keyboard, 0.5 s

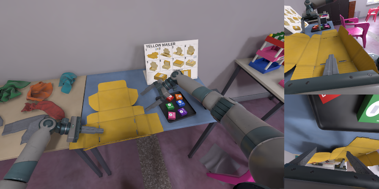R 18 686 588, -75 64 -17, 21 -1 -98, 128. L -236 715 387, 85 50 18, 20 1 -98, 0. Base. Camera 1514, 0 73 69, 100 0 0

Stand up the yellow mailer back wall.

R> a34 f15 s4
